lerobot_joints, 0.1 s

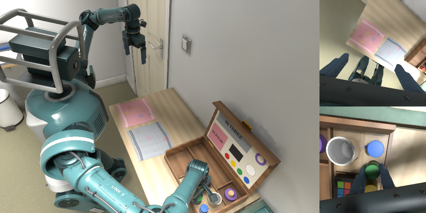R joints 90 55 -113 98 -102 69 -72, 470 -323 47, 7 -13 -99, -87 -49 0, 30. L joints 146 59 -110 111 -54 107 -98, 342 269 412, 1 0 -100, 50 -87 0, 110. Torso joints 405. Base. Camera 212 -627 944, 20 69 -70, 96 -27 0
{"right_j1.pos": 90.0, "right_j2.pos": 55.0, "right_j3.pos": -113.3, "right_j4.pos": 98.0, "right_j5.pos": -101.9, "right_j6.pos": 69.3, "right_j7.pos": -72.3, "right_grip.pos": 28, "left_j1.pos": 145.7, "left_j2.pos": 58.8, "left_j3.pos": -109.9, "left_j4.pos": 110.9, "left_j5.pos": -53.8, "left_j6.pos": 106.5, "left_j7.pos": -97.7, "left_grip.pos": 100, "t1.pos": 404.6, "forward.pos": 0.0, "left.pos": 0.0, "turn_left.pos": 0.0}

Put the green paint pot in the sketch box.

{"right_j1.pos": 90.0, "right_j2.pos": 55.0, "right_j3.pos": -113.3, "right_j4.pos": 98.0, "right_j5.pos": -101.9, "right_j6.pos": 69.3, "right_j7.pos": -72.3, "right_grip.pos": 42, "left_j1.pos": 145.7, "left_j2.pos": 58.8, "left_j3.pos": -109.9, "left_j4.pos": 110.9, "left_j5.pos": -53.8, "left_j6.pos": 106.5, "left_j7.pos": -97.7, "left_grip.pos": 100, "t1.pos": 404.6, "forward.pos": -0.1, "left.pos": 0.1, "turn_left.pos": 0.0}
